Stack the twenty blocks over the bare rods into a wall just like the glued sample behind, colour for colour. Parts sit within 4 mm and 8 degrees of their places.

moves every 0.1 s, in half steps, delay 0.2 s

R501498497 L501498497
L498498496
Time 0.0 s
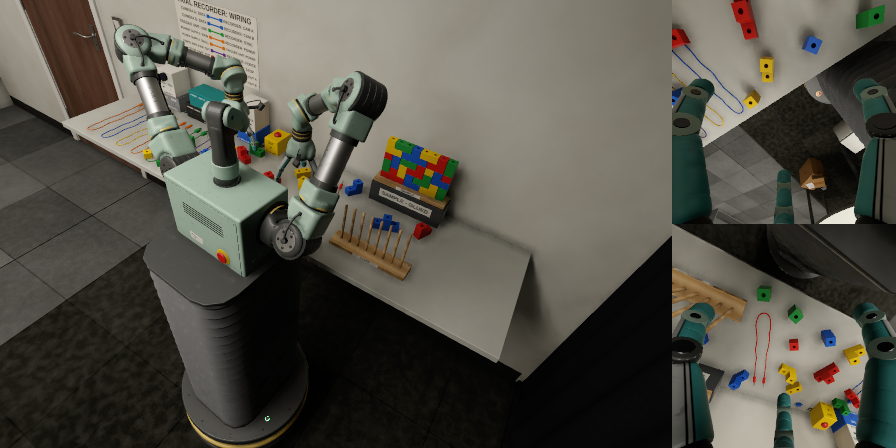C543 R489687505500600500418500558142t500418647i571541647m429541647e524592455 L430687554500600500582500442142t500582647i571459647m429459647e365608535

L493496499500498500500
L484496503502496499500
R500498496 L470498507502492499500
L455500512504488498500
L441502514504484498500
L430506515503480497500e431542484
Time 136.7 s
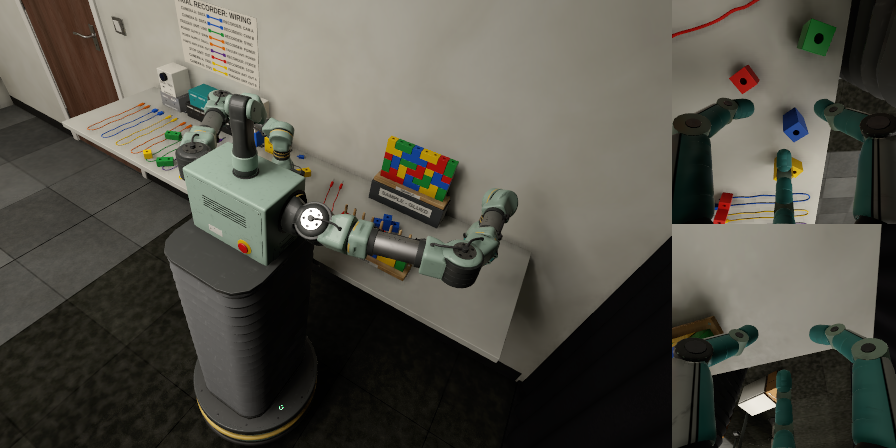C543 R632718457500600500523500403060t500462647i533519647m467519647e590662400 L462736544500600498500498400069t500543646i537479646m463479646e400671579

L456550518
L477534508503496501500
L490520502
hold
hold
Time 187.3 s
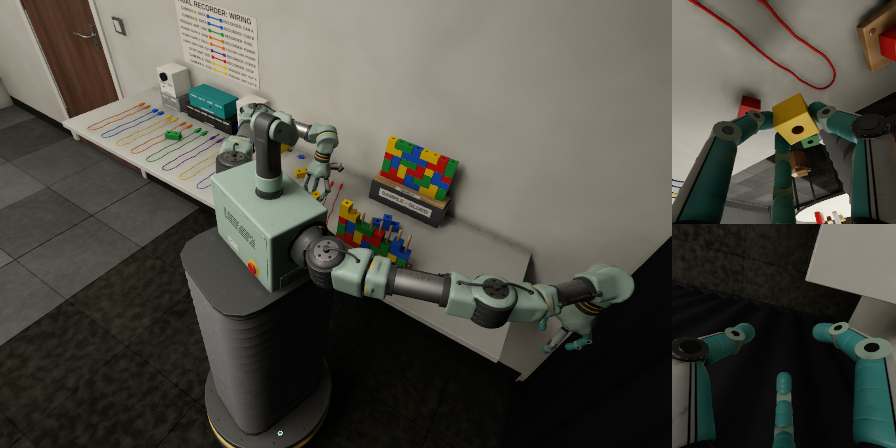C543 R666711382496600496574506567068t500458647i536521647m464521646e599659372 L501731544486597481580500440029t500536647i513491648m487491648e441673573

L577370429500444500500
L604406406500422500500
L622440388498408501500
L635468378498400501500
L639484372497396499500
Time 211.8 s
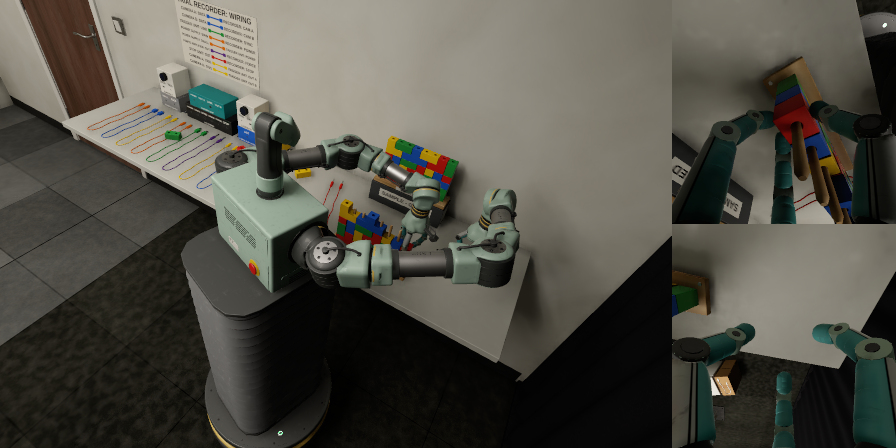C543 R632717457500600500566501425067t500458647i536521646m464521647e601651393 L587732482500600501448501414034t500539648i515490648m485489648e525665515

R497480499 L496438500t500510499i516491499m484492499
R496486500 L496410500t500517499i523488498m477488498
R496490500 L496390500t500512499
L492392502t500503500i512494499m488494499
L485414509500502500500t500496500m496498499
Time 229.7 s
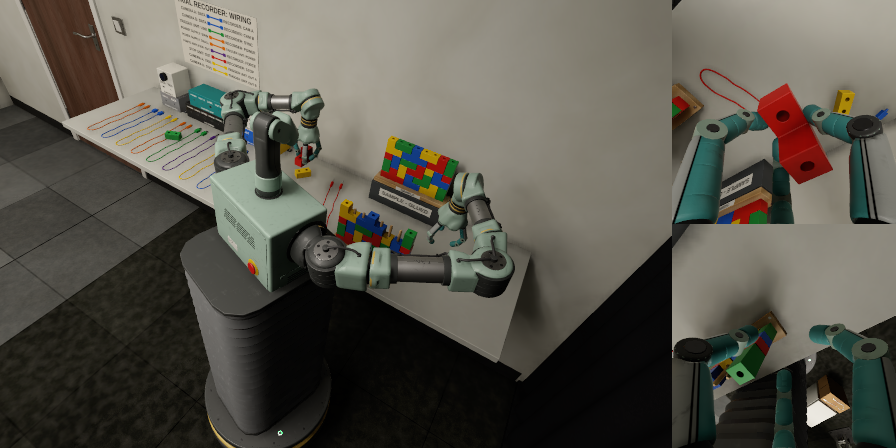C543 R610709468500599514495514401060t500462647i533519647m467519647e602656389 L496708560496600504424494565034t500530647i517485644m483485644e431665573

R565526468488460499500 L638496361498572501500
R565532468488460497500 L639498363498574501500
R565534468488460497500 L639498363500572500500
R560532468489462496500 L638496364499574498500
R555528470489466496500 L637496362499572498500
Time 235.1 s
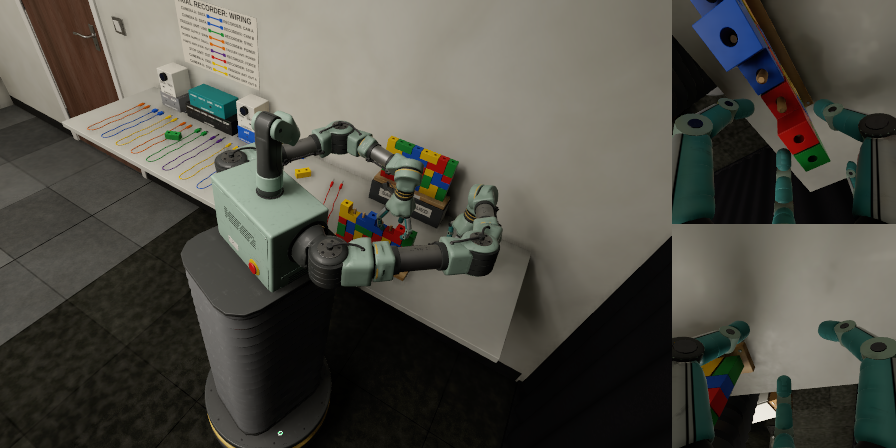C543 R628733486498600507526508404079t500453647i541524647m459524647e602667419 L573713485504600505552494585069t500542647i537479647m463479647e518658529

R489526547
R491512524
hold
hold
hold
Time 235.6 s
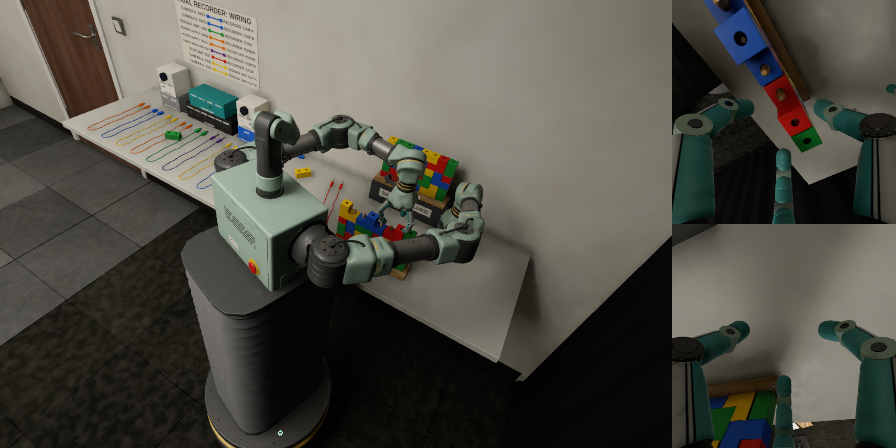C543 R625741500497599511520511403079t500453647i541524647m459524647e599672429 L572709484504600505552494585069t500542647i537479647m463479647e518656528

hold
B499504502
B497512505
B494522508
B492531511
L487494506 B490540515
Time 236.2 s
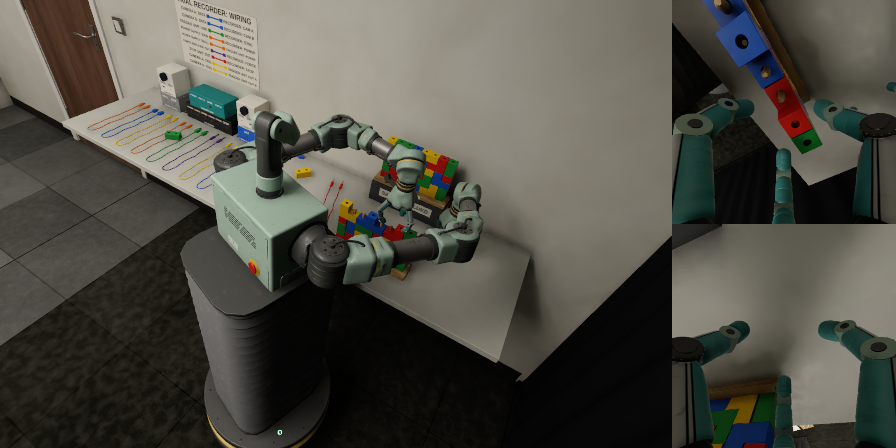C543 R623742503497599511521512403079t500453647i541524647m459524647e595672433 L571709486504600505552494585069t500542647i537479647m463479647e513656532

B488547518
R496496500 B485553521
B484559523
R497496495502500499500 B483564525
R497496497 B482567526
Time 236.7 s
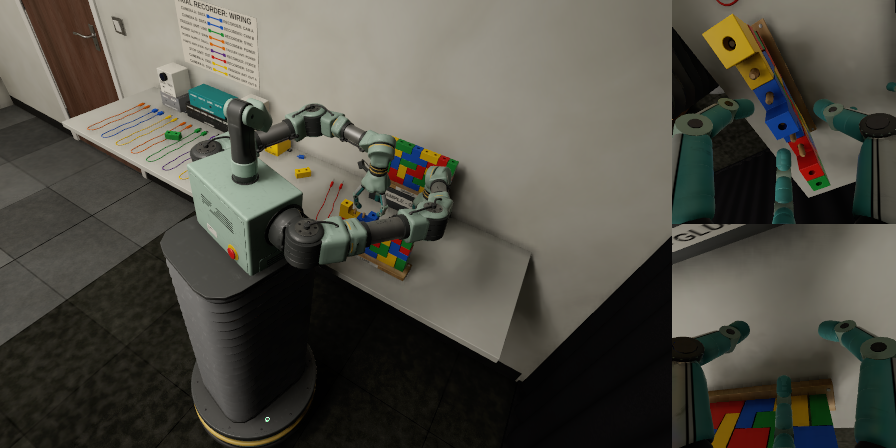C543 R597741526496599511527511404079t500453647i541524647m459524647e573672455 L546709506504600505546494588069t500542647i537479647m463479647e484655549

B480570527
B480571527
B480571527
B481569527
B482567526
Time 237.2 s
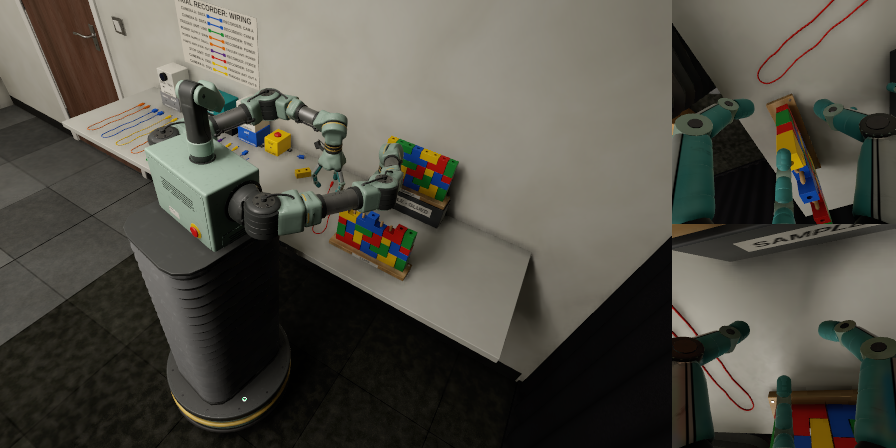C543 R557741557496599511536512407079t500453647i541524647m459524647e540672484 L507709533504600505538494592069t500542647i537479647m463479647e442655569

B483563525
B484558523
B486552520
B488546517
B490538514
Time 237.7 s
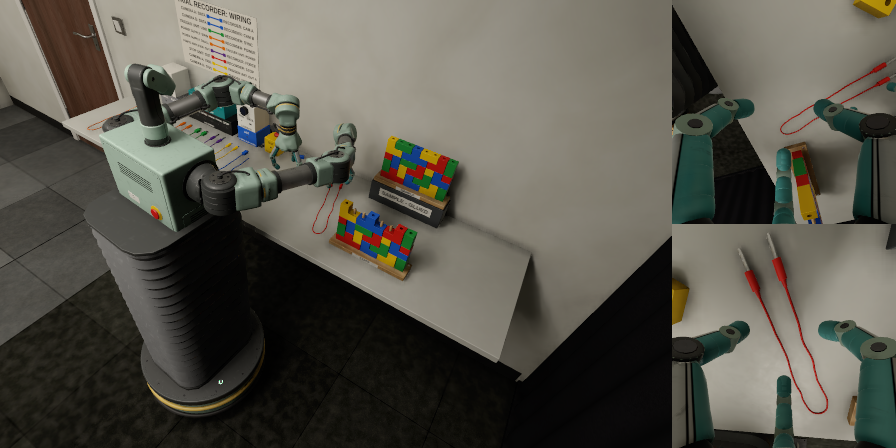C543 R517741582495599511544512411079t500453647i541524647m459524647e508673507 L470709554503600506529494595069t500542647i537479647m463479647e403655583

B492529512
B495520508
B497511504
hold
hold
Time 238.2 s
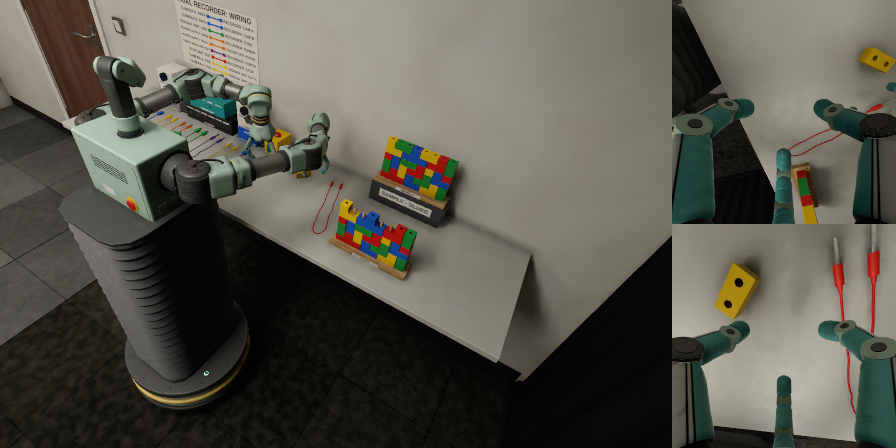C543 R496741593495599510548512413079t500453647i541524647m459524647e493673517 L450708563503600506525494597069t500542647i537479647m463479647e386656589

hold
hold
L492496502500500500500
hold
hold
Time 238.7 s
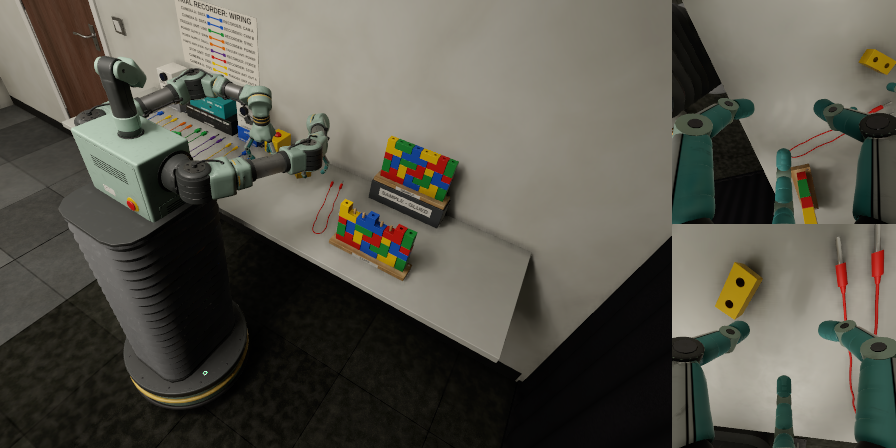C543 R497742593494599511548512413079t500453647i541524647m459524647e493673517 L451709562502600506525494597069t500542647i537479647m463479647e386655589

hold
hold
hold
hold
hold
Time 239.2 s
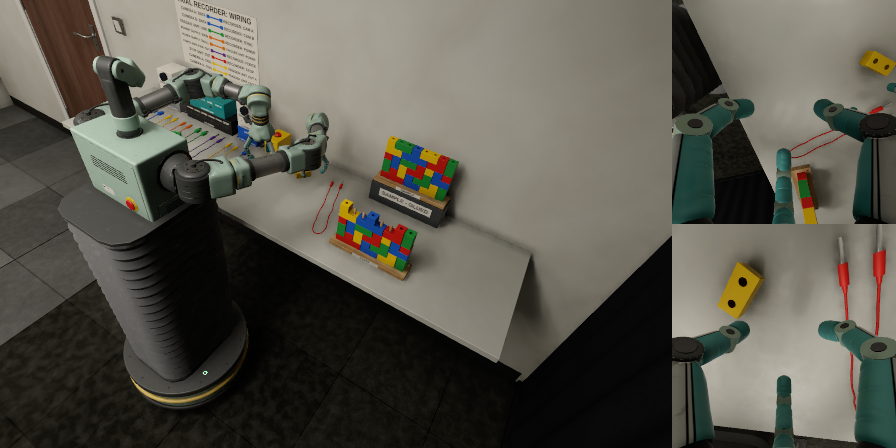C543 R497741593494599511548512413079t500453647i541524647m459524647e493673517 L451709563502600506525494597069t500542647i537479647m463479647e386655589

R493498503 L484498508
R490502511500502500500 L470498521
R483508525503504501500 L442498542500498500500
R475516542503508501500 L414498566500496500500
R467522557505510502500 L383498589500494500500
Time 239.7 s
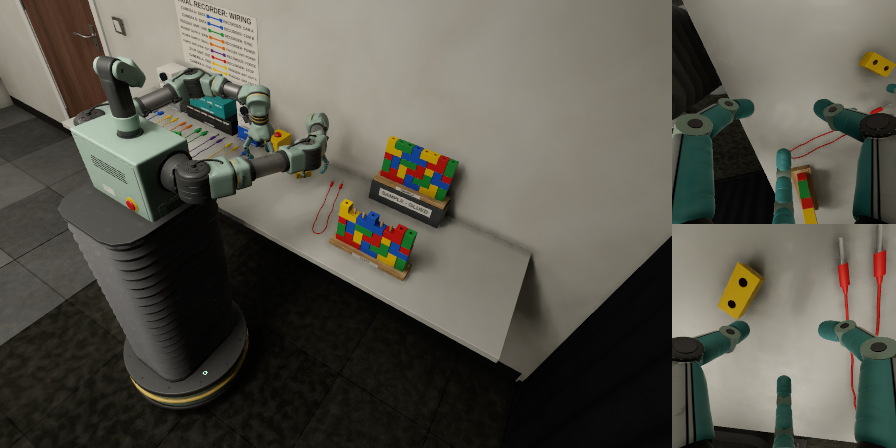C543 R496742594494599511547512413079t500453647i541524647m459524647e492673518 L449709564502600506525494597069t500542647i537479647m463479647e383655591

R462528566505510502500 L362498606500494500500
R462532566505510502500 L349502616498494501500
R464532561505510502500 L345506618498494501500
R473530546 L343516619499492503500
R479528530504506500500 L343528617501492502500e326526543
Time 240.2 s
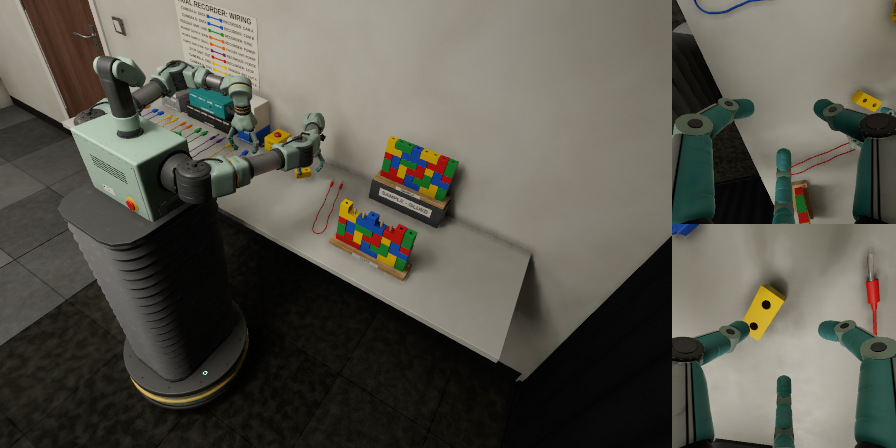C543 R491747605493599514542515410079t500453647i541524647m459524647e482678529 L427709583503600506522494597069t500542647i537479647m463479647e357656606

R487520515 L343538619501492502500e331534530
R494514505 L345544618501492502500
L345548618
L345548618501494502500
L343550619500494500500
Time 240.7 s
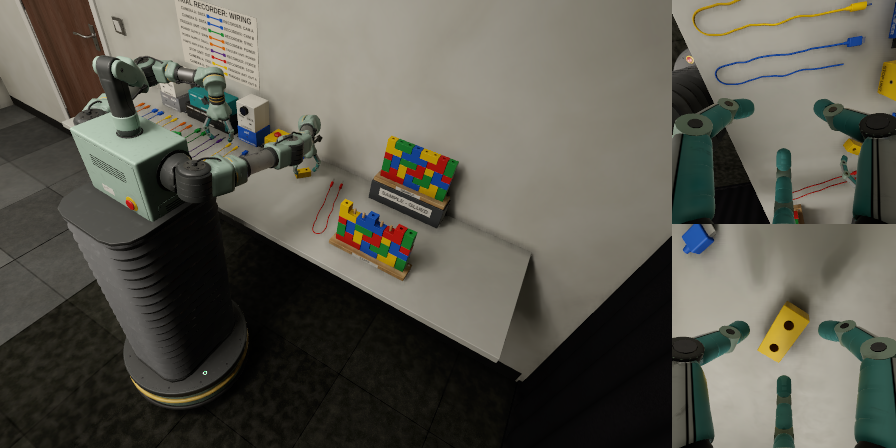C543 R488752611493599516539517409079t500453647i541524647m459524647e477681533 L397715606502600506517494598069t500542647i537479647m463479647e324661612

L343550619500492500500
L343550619500492500500
L345550618501492502500
L345550618501492502500
L345550618
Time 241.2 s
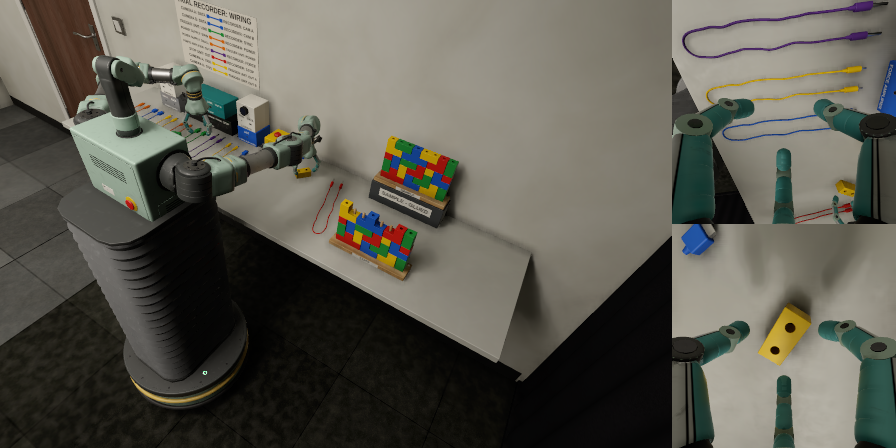C543 R488752611493599516539517409079t500453647i541524647m459524647e477682533 L368725630502600505513495599069t500542647i537479647m463479647e297666608

L345550618501494502500
L347548617501494502500
L356544608501492502500
L371540597
L400530575503494501500
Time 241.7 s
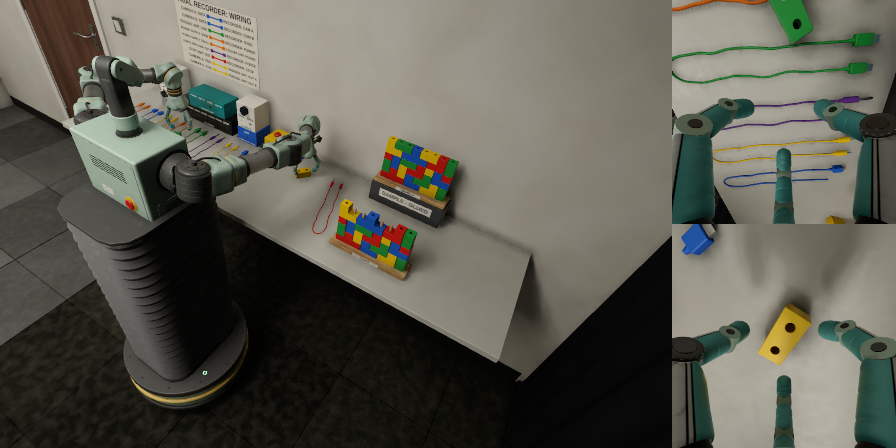C543 R488752611493599516539517409079t500453647i541524647m459524647e477682533 L337736655501600504508496600069t500542647i537479647m463479647e285670603

L429520551
L461508529
hold
hold
hold
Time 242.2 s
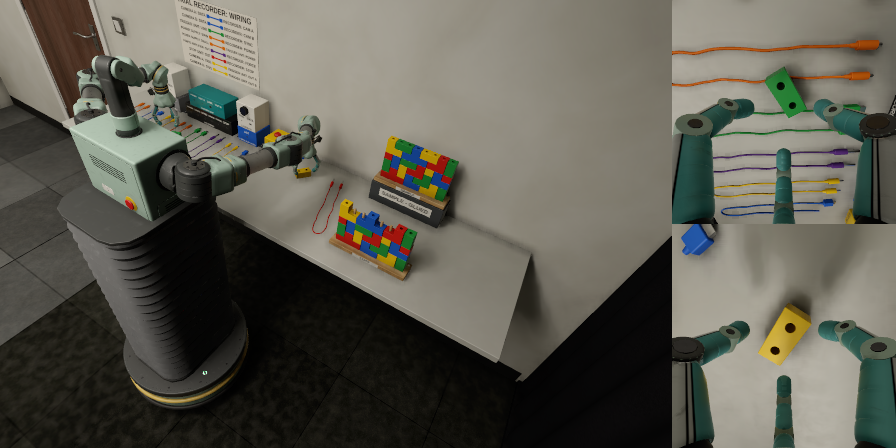C543 R488752611493599516539517409079t500453647i541524647m459524647e477682533 L323741666501600505505495600069t500542647i537479647m463479647e285672603

hold
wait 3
R498496492 L504496494
R500496491
hold
hold
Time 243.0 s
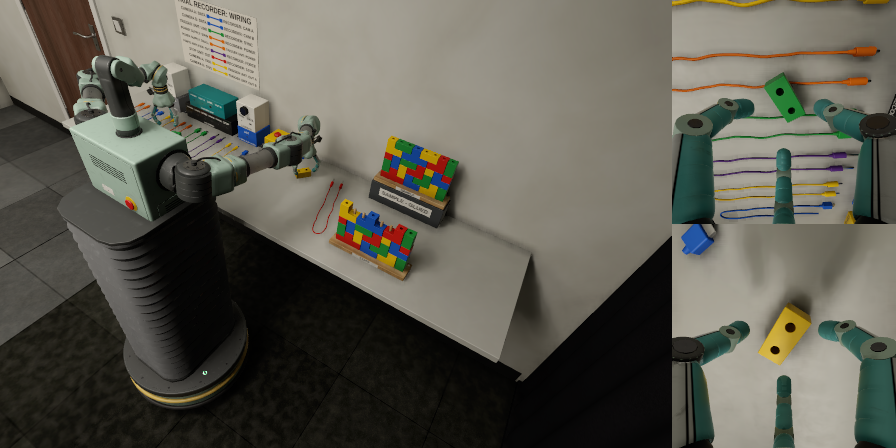C543 R488752611493599516539517409079t500453647i541524647m459524647e477682533 L323741666500600505505495600069t500542647i537479647m463479647e285672603

hold
R497518495t500503500i498499500m502499500
R497536495501502502500t500511500i491495500m509494500
R497550495t500512500i490494500m510494500
R500546496t500512500i490494500m511494500
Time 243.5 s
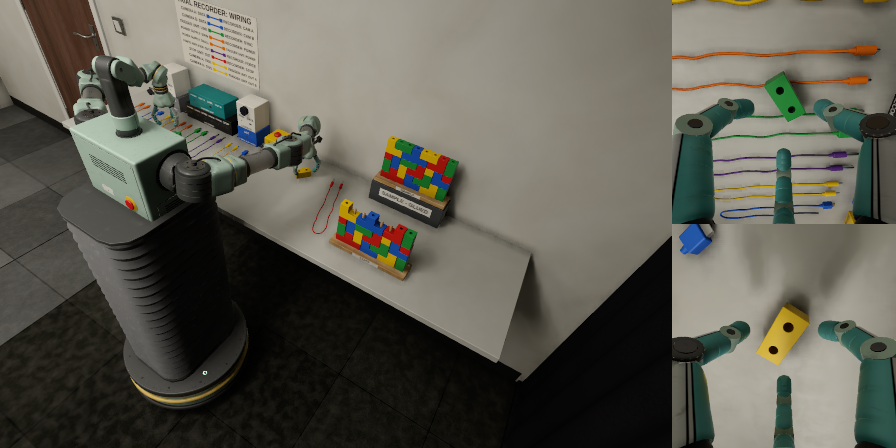C543 R488754611493599516539517409073t500456647i539522647m461522647e477683533 L323741666500600505505495600069t500542647i537479647m463479647e285672603

R500532496t500512500i489494500m511494500
R499516494t500511500i489494500m511494500
Rt500502499i498498499m503498499
Rt500505497i495496497m505495497
Rt500509496i491493495m509493495
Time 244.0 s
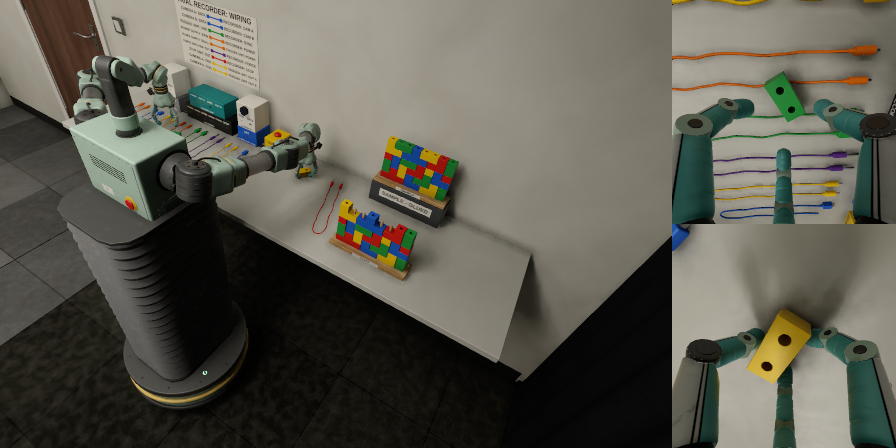C543 R488761611493598516538518409045t500469648i525516647m475516647e474687534 L323741666500600505505495600069t500542647i537479647m463479647e285672603

Rt500511496i490493495m510492495
Rt500513496i490492496m510492495
hold
Rm506492497
hold
hold
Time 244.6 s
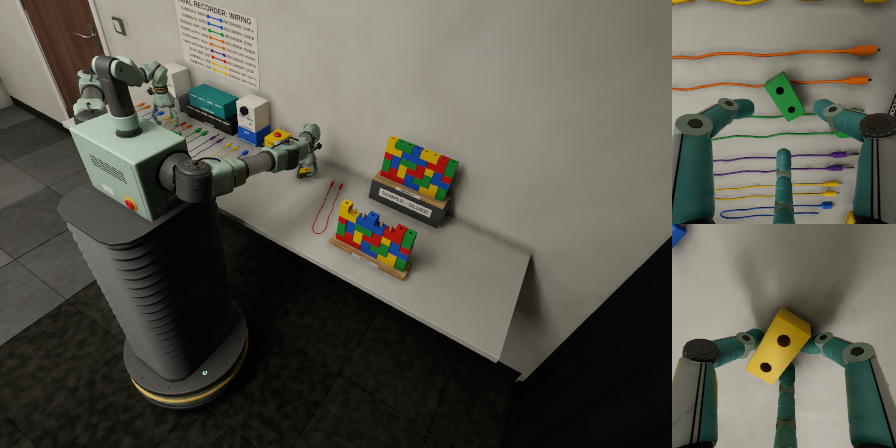C543 R488761611493598516538518409036t500469646i518515644m482515644e474687534 L323741666500600505505495600069t500542647i537479647m463479647e285672603

R499490494 L501498497t500505500i504498500m495498500
R499482494 L501502497
R500466491500502500500 L501516497m496498500
R505448487500508500500 L500530496
R516432468500526500500 L500548496
R532420446500548500500 L502556495
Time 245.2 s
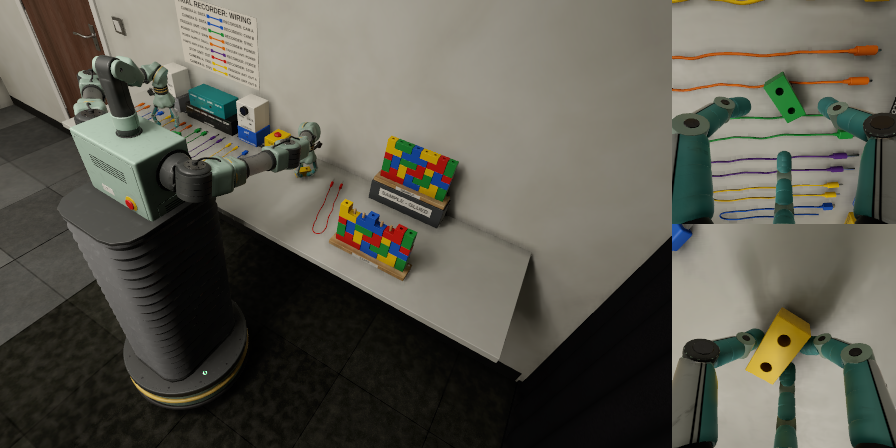C543 R488756611493598516536517408035t500469646i517515644m483515644e476685533 L323744666500600505505495600078t500547647i540477647m459477647e285673603

R553416414500578500500 L502552495
R570414388500604500500 L502540495
R582414367501624502500
R588414358501636502500 L501510497
R593412353501644502500
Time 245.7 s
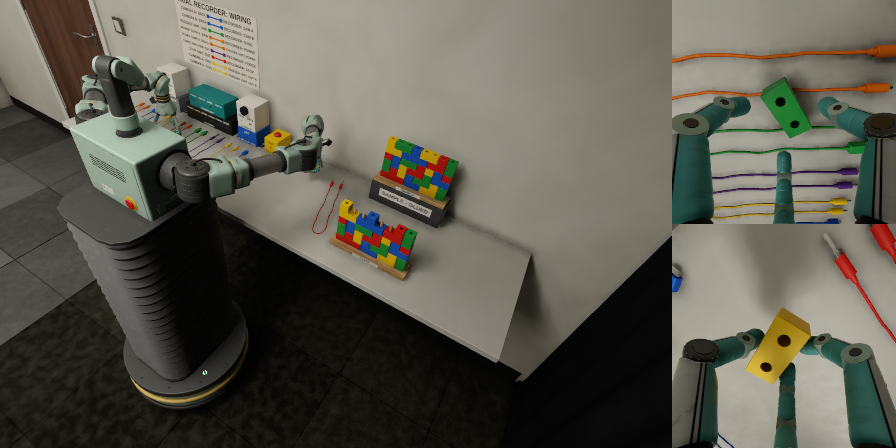C543 R498743596502598517489517402035t500469646i517515644m483515644e494674515 L323753666500600505505495600078t500547647i540477647m459477647e286678604

R595412353499648503500
R597412352499648503500
R597414352498648501500
R599412351498648501500
R599414351498650501500 L500496496
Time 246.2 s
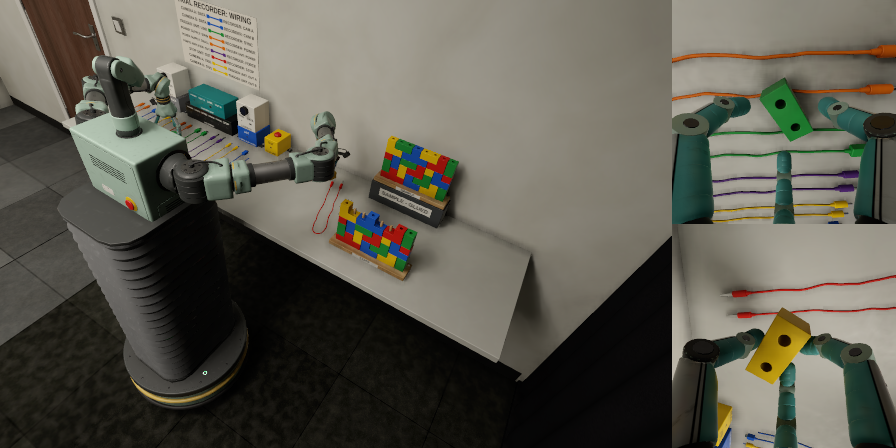C543 R517726568515598510414517452035t500469646i517515644m483515644e505665492 L323753666500600505505495600078t500547647i540477647m459477647e286678604

R599418351498650501500
R599424351498650501500
R599438353500648500500
R601454352500648500500
R601474352500648500500
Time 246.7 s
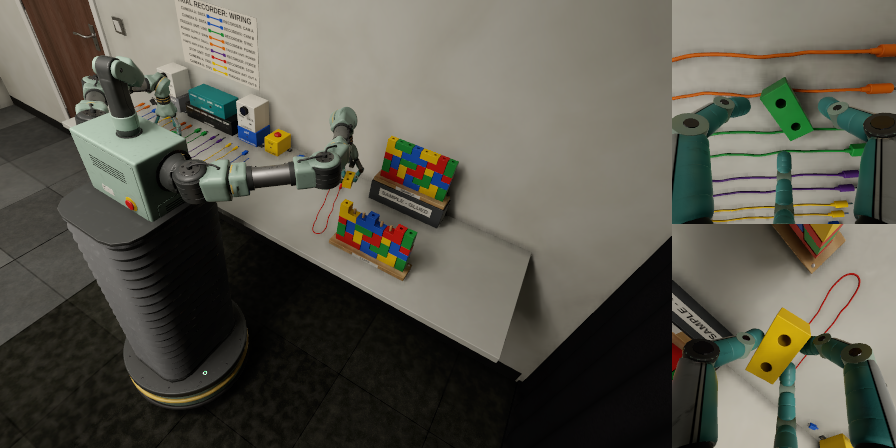C543 R535712540516599493412517544035t500469646i517515644m483515644e508658475 L323753666500600505505495600078t500547647i540477647m459477647e286678604

R600486350498648501500
R600492350498648501500
R599496351498646501500
R593498358500638500500
R582498372499624498500
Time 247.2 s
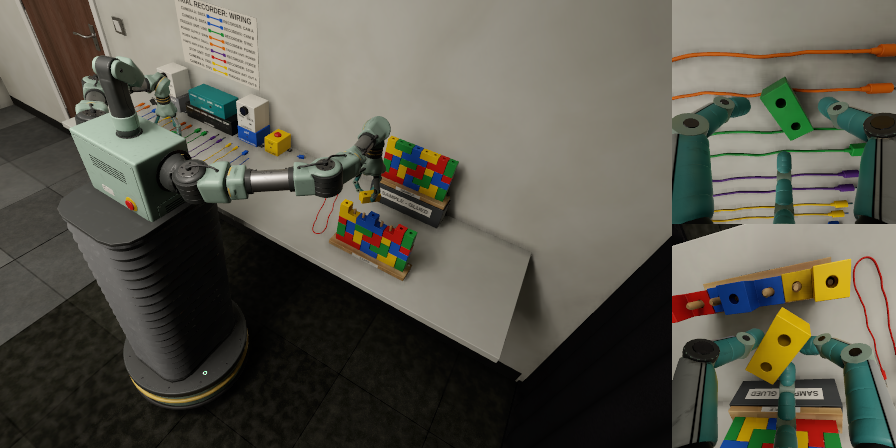C543 R555708512502599484487516598035t500469646i517515644m483515644e508658466 L323753666500600505505495600078t500547647i540477647m459477647e286678604

R563498398499598498500
R543496427497570499500
R524496456497542499500
hold
R500498491499508498500
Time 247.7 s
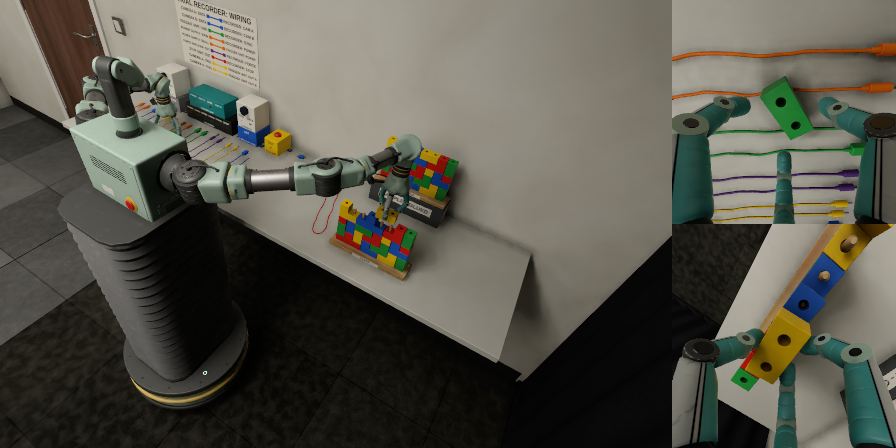C543 R567709493492599485548517586035t500469646i517515644m483515644e508658471 L323753666500600505505495600078t500547647i540477647m459477647e286678604

hold
R497498497
hold
hold
hold
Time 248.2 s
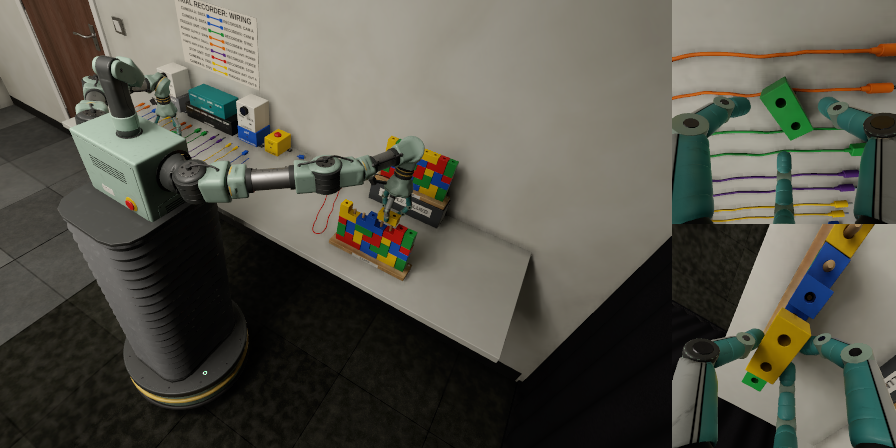C543 R567709492492599485551517584035t500469646i517515644m483515644e508658471 L323753666500600505505495600078t500547647i540477647m459477647e286678604

hold
L497498499
R494498501 L496500500
hold
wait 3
R496502500504500498500 L499514498t500494500i495503500m505503500
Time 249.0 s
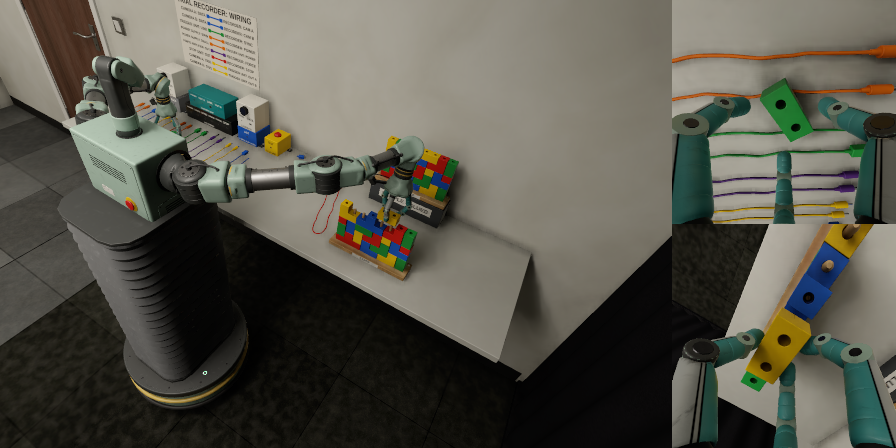C543 R567709492492599485551517584035t500469646i517515644m483515644e508658471 L323753666500600505505495600078t500547647i540477647m459477647e287679604

R496508502506498499500 L500528496t500488500i489506500m511506500
R498516501 L500538496t500488500
R498524501 L500536496t500488500i489506500m511506500
R497528499502500499500 L499526498t500488500i489507500m511506500
R495530498 Lt500498499i497502499m502501499
R497532497 Lt500496498i494504497m505504497
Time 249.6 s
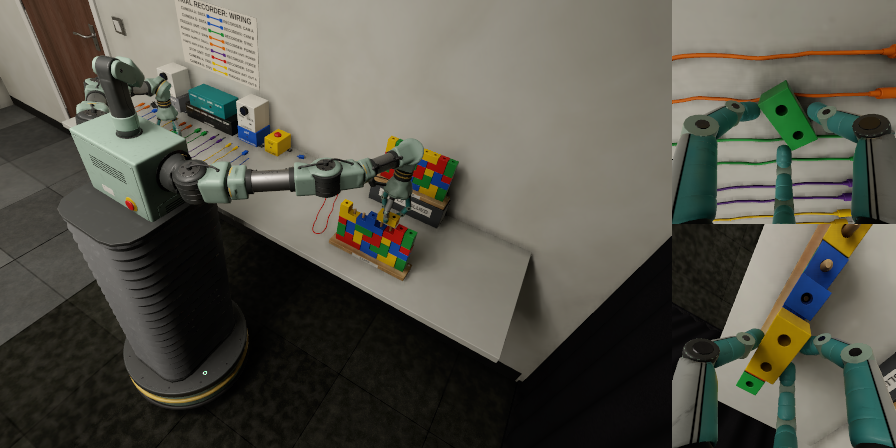C543 R567712493492599488551515585035t500469646i517515644m483515644e509660469 L323759666500600505505495600050t500532647i528483647m471483647e288682604

R497534497 Lt500491496i491507495m508507495
R497526497 Lt500488496i489508495m511508495
Li492508496m508507497
Lt500487496i496508498m505507498
Li499508499m501508499
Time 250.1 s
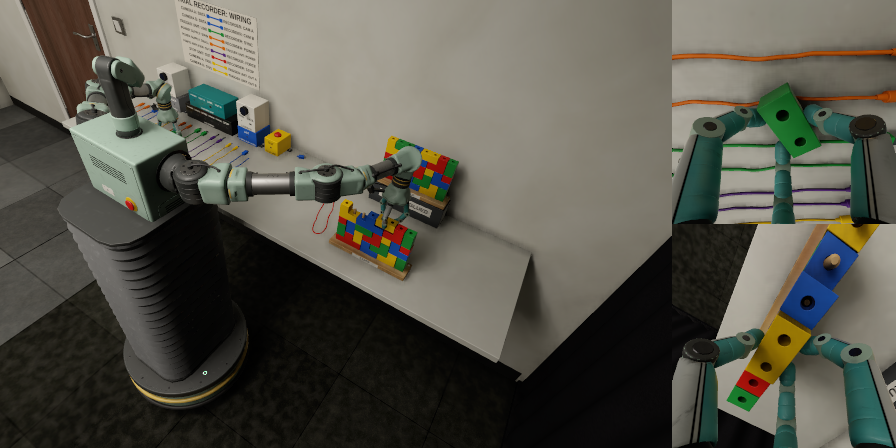C543 R567718493492599488551514585035t500469646i517515644m483515644e509664467 L323760666500600505505495600037t500531646i519486644m480486644e288682604

Lt500488496
Li499509498m500509499
hold
Li500509498
hold
Li501510499m499509499
R496498500i496494498m504494498
R496496500t500507498i502497500m499497500 L499486498
Rt500496500i511503502m489502502 L501470497
R497492499t500489501i518507503m483506503 L508438490
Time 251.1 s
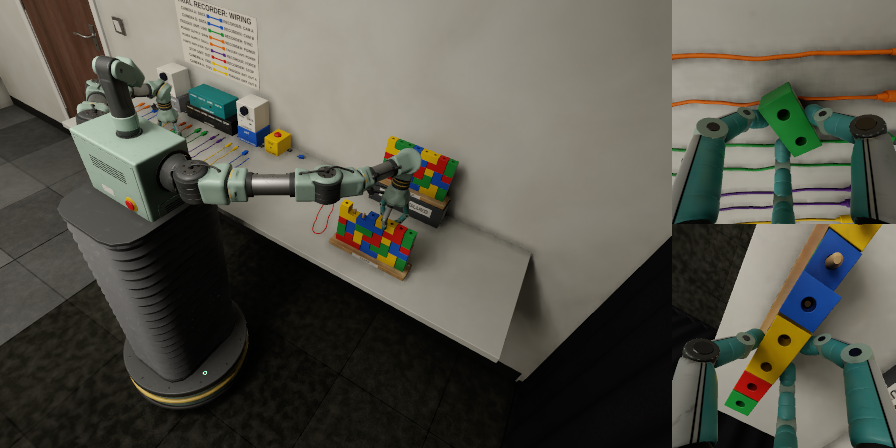C543 R567719493493599488551514585035t500470646i517515644m483515644e509664467 L323760666500600505505495600036t500532646i519487645m480487644e288682604

R497486497t500489500i518507502m482507502 L519412478
R497476497t500492500i512504501m488505501 L542406457500498500500
R497466497t500497500i505501500m495502500 L566416434
R497456497m498500500 L592442413500496500500
R497452497 L608466400t500486496i502509499m498509499
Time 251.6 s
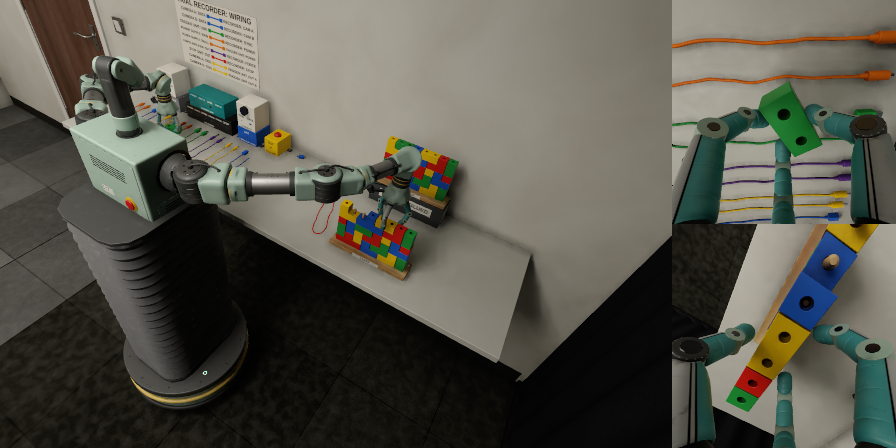C543 R567716493493599488551514585068t500458647i536521646m464521646e509663468 L328747661500600505505495600036t500532646i519487645m480487644e284675603

R497456497 L611484398499496498500
R497464497 L603494404497496499500e534498517
L579496424
L555498444
R495492498 L531498466
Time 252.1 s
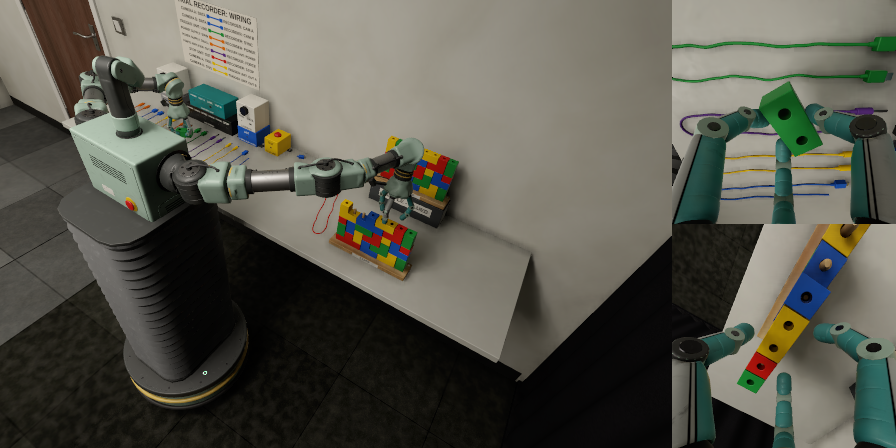C543 R568709493493599488551514585069t500458647i536521646m463521646e508659469 L348743643500600505502495600037t500533647i519488645m480488644e287674604

L514498483
hold
hold
hold
hold
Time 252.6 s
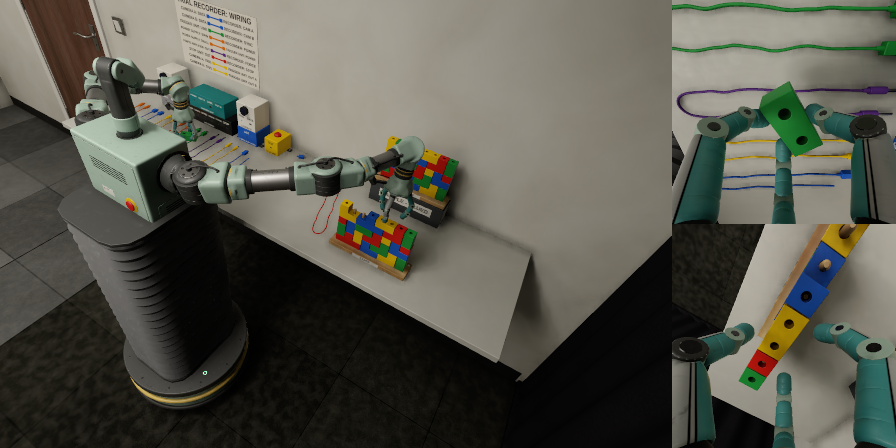C543 R567708493493599488551514585069t500458647i536521646m463521646e508658470 L352743639500600504502496600037t500533647i519488645m480488644e289674605

B501498498
B504491491
B507481481
B511471471
B514462462
B517453454
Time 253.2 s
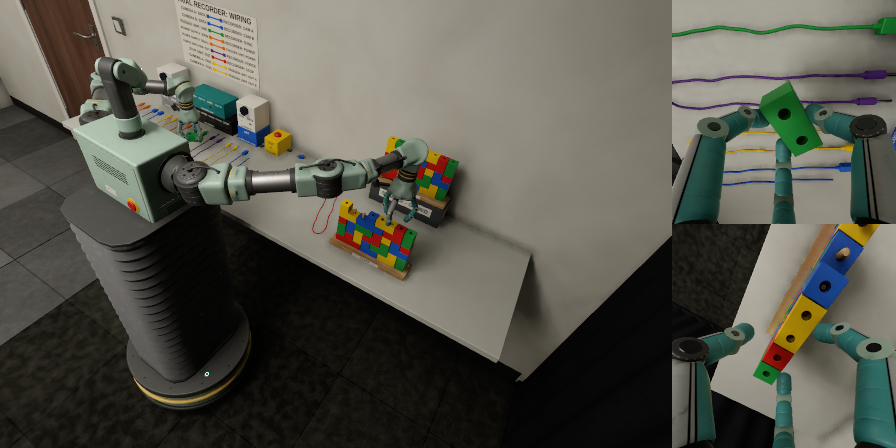C543 R573707482493599488555514582069t500458647i536521646m463521646e515658462 L365743639501600504507496600037t500533647i519488645m480488644e302674607

R505502496 B520446447
B522440441
B522436437
B522433434
B523433434
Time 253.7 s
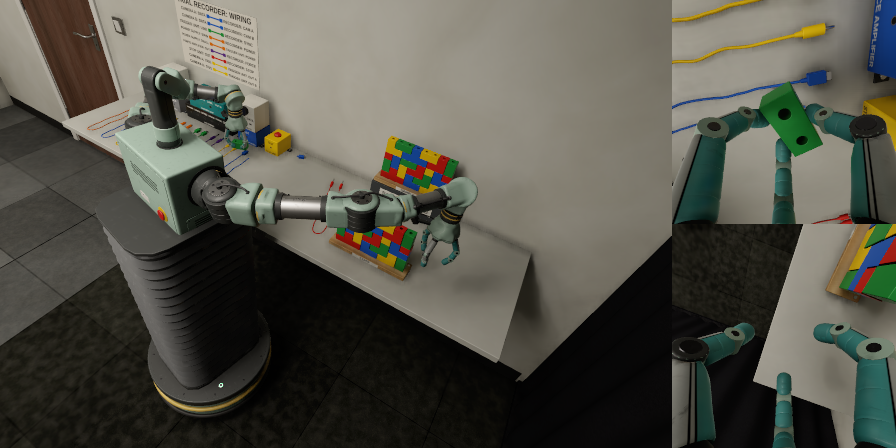C543 R602708429490599490571515569069t500458647i536521646m463521646e536658426 L432743626501600504528496596037t500533647i519488645m480488644e356674610

B523433434
L498496496502500499500 B522436437
B521440441
B519447447
L493498503 B516454454
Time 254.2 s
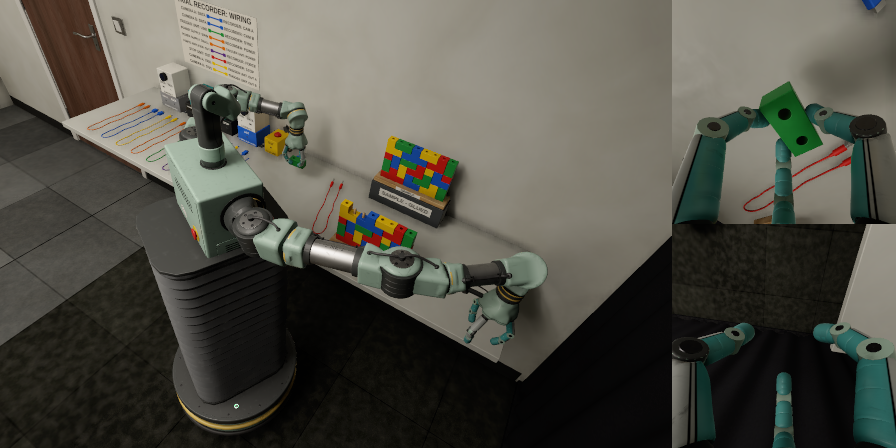C543 R617709372487599493584514553069t500458647i536521646m463521646e552658379 L491743600502600504547495588037t500533647i519488645m480488644e418674599

B514462462
B511471472
B507481481
hold
hold
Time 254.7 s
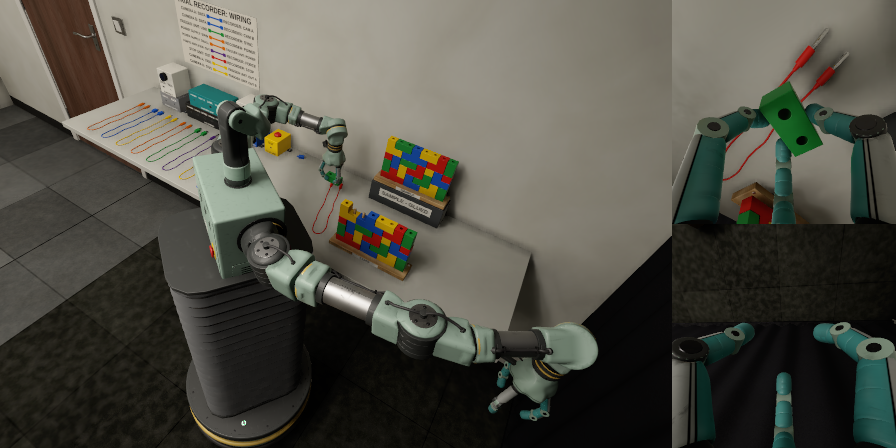C543 R619709337487599494590514542069t500458647i536521646m463521646e556658351 L523742579503600504558495581037t500533647i519488645m480488644e451674588

hold
hold
hold
hold
hold
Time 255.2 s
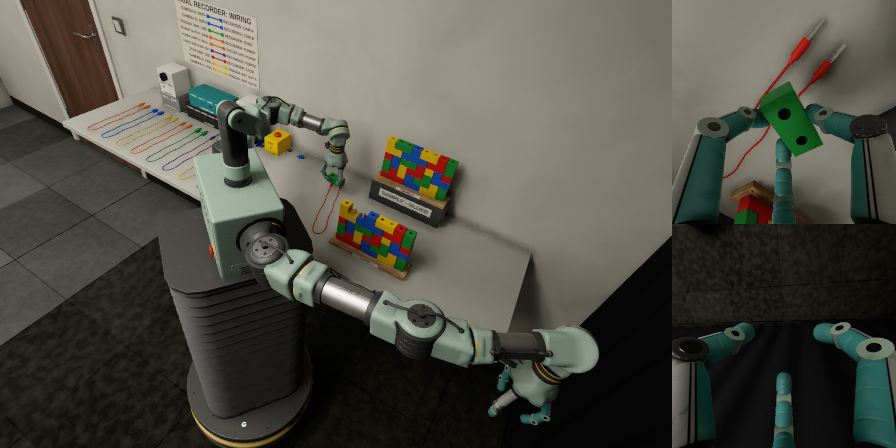C543 R618708338487599494590514541069t500458647i536521646m463521646e557658352 L523743580503600504558495581037t500533647i519488645m480488644e452674587

hold
hold
hold
hold
hold
